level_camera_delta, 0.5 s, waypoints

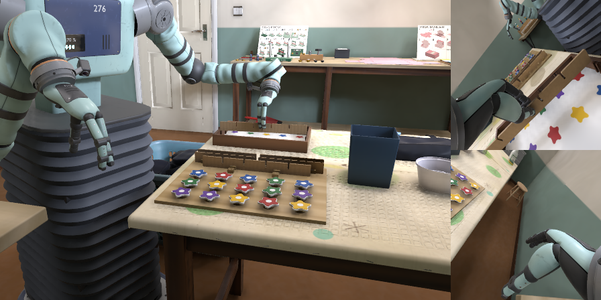R -218 193 545, 0 100 0, 77 0 -64, 81, tips 13 -10 103, 18 89 104, 3 89 105. L 118 302 1127, -3 98 -18, 23 18 96, 0, tips 13 -35 104, 18 -44 105, 5 -44 105. Base. Camera 364, 0 32 95, 100 0 0

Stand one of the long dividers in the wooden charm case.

R500500500500500500500 L500501498499505500500t506466478i497524486m499513492 B500500500
